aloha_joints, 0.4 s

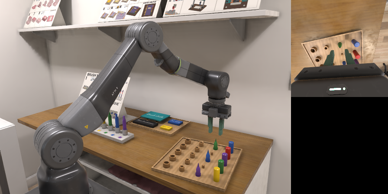R joints 16 55 58 0 67 -16, 656 -238 96, 0 0 -100, 1 -100 0, 34. Torso joints 480. Base. Camera -268 -615 529, 74 61 -27, 63 -78 -4
[0.278, 0.961, 1.010, 0.003, 1.168, -0.284, 0.31, 0.480, 0.000, 0.000, 0.000]

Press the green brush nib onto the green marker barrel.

[0.284, 1.028, 1.020, 0.003, 1.093, -0.291, 0.31, 0.480, 0.000, 0.000, 0.000]
